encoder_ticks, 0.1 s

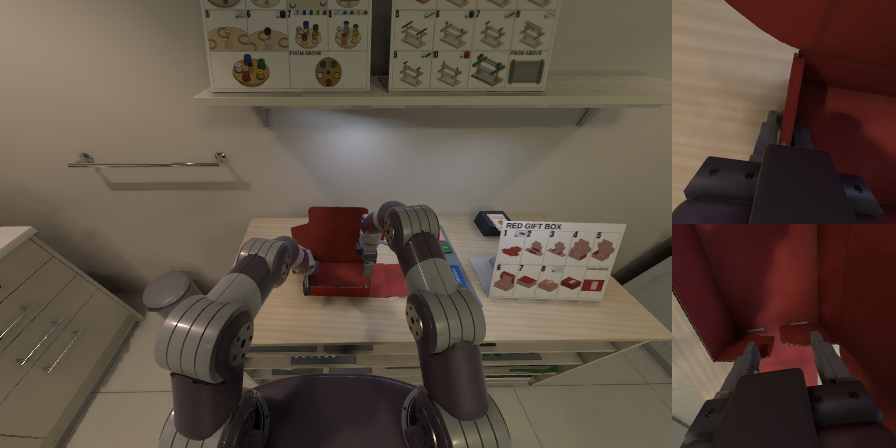R joints -8 49 14 75 -1 40 -81, 541 -121 87, 3 -1 -100, 100 0 3, 70. L joints -13 31 61 57 -56 10 63, 552 113 24, 44 5 -90, -4 -100 -8, 20. Torso joints 700. Base. Camera 18 0 801, 72 0 -69, -1 -100 0
1952,2605,2208,2907,2033,2503,1128,70,1905,2400,2746,2698,1406,2164,2768,20,700,0,0,2048

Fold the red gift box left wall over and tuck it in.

1954,2620,2203,2893,2038,2517,1121,70,1910,2359,2816,2667,1378,2149,2809,23,699,0,0,2048
